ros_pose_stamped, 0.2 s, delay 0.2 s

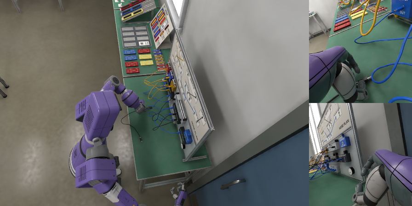R 475 -264 120, -10 86 -50, 80 37 47, 12, tips 18 28 106, 18 66 108, 6 43 74, -10 40 66. L 374 424 17, 25 1 -97, 6 -100 0, 11, tips 18 -29 106, 17 -65 108, 6 -43 74, -10 -40 66. Base. Camera 167 -446 1576, 17 50 -85, 98 -19 8
right_pose: {position: {x: 0.4749, y: -0.2644, z: 0.1200}, orientation: {x: -0.369, y: -0.784, z: -0.423, w: 0.265}}
right_gripper: {position: 0.0118}
right_thumb: {thumb_x: 0.0176, thumb_y: 0.0280, thumb_z: 0.1061}
right_index: {index_x: 0.0177, index_y: 0.0662, index_z: 0.1078}
right_middle: {middle_x: 0.0065, middle_y: 0.0433, middle_z: 0.0738}
right_ring: {ring_x: -0.0100, ring_y: 0.0399, ring_z: 0.0661}
left_pose: {position: {x: 0.3741, y: 0.4238, z: 0.0173}, orientation: {x: -0.992, y: -0.028, z: -0.124, w: 0.004}}
left_gripper: {position: 0.0108}
left_thumb: {thumb_x: 0.0176, thumb_y: -0.0285, thumb_z: 0.1063}
left_index: {index_x: 0.0174, index_y: -0.0655, index_z: 0.1077}
left_middle: {middle_x: 0.0061, middle_y: -0.0430, middle_z: 0.0742}
left_ring: {ring_x: -0.0100, ring_y: -0.0401, ring_z: 0.0658}
base: {forward: 0.0000, left: 0.0000, turn_left: 0.000}

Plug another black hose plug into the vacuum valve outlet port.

right_pose: {position: {x: 0.4750, y: -0.2644, z: 0.1196}, orientation: {x: -0.369, y: -0.784, z: -0.423, w: 0.265}}
right_gripper: {position: 0.0120}
right_thumb: {thumb_x: 0.0176, thumb_y: 0.0279, thumb_z: 0.1061}
right_middle: {middle_x: 0.0065, middle_y: 0.0432, middle_z: 0.0732}
right_ring: {ring_x: -0.0100, ring_y: 0.0398, ring_z: 0.0655}
left_pose: {position: {x: 0.3732, y: 0.4233, z: 0.0143}, orientation: {x: -0.992, y: -0.028, z: -0.120, w: 0.002}}
left_gripper: {position: 0.0109}
left_thumb: {thumb_x: 0.0173, thumb_y: -0.0283, thumb_z: 0.1058}
left_index: {index_x: 0.0177, index_y: -0.0645, index_z: 0.1076}
left_middle: {middle_x: 0.0060, middle_y: -0.0434, middle_z: 0.0738}
left_ring: {ring_x: -0.0104, ring_y: -0.0404, ring_z: 0.0654}
